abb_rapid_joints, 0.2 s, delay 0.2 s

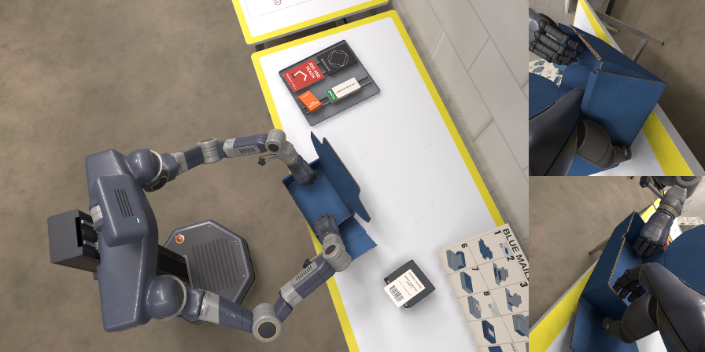R joints 25 74 -62 54 94 -82 -83, 612 -103 861, 24 5 -97, -19 98 0, 40, tips 15 23 124, 22 78 125, 4 78 125, -13 79 122, -28 80 109. L joints 29 49 -44 76 58 -75 -78, 617 135 814, 48 7 -87, -7 100 4, 8, tips 12 -15 126, 20 -38 108, 5 -38 102, -9 -33 105, -17 -32 90. Torso joints 466. Base. Camera 468 -375 2353, -1 34 -94, 96 -25 -10
T_ROB_R: MoveAbsJ [24.9,74.2,-62.1,54.0,94.3,-81.7,-82.7], vmax, fine, tool0;
T_ROB_R: g_MoveTo 40.2;
T_ROB_R: Set_thumb [14.9,22.5,124.3];
T_ROB_R: Set_index [22.2,78.0,125.3];
T_ROB_R: Set_middle [4.3,77.5,125.2];
T_ROB_R: Set_ring [-12.6,78.5,122.1];
T_ROB_R: Set_little [-27.9,80.1,108.9];
T_ROB_L: MoveAbsJ [28.8,49.3,-43.6,76.2,58.2,-75.0,-77.5], vmax, fine, tool0;
T_ROB_L: g_MoveTo 8.0;
T_ROB_L: Set_thumb [11.5,-15.4,125.6];
T_ROB_L: Set_index [20.2,-38.4,108.3];
T_ROB_L: Set_middle [5.1,-38.4,102.1];
T_ROB_L: Set_ring [-9.1,-33.1,104.9];
T_ROB_L: Set_little [-17.4,-32.5,89.7];
Set_torso [465.6];
Set_base [0.0,0.0,0.0];

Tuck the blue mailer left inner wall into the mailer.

T_ROB_R: MoveAbsJ [24.8,74.2,-62.0,53.5,94.4,-81.8,-82.9], vmax, fine, tool0;
T_ROB_R: g_MoveTo 28.7;
T_ROB_R: Set_thumb [13.9,31.5,123.3];
T_ROB_R: Set_index [23.2,75.0,126.3];
T_ROB_R: Set_middle [3.3,74.5,126.2];
T_ROB_R: Set_ring [-12.6,78.3,122.0];
T_ROB_R: Set_little [-27.8,79.9,108.9];
T_ROB_L: MoveAbsJ [28.9,48.7,-44.1,76.7,56.8,-74.1,-77.4], vmax, fine, tool0;
T_ROB_L: g_MoveTo 0.0;
T_ROB_L: Set_thumb [9.2,-29.1,124.3];
T_ROB_L: Set_index [20.2,-32.2,102.7];
T_ROB_L: Set_middle [5.0,-33.9,97.0];
T_ROB_L: Set_ring [-8.3,-29.2,100.8];
T_ROB_L: Set_little [-17.1,-31.1,88.4];
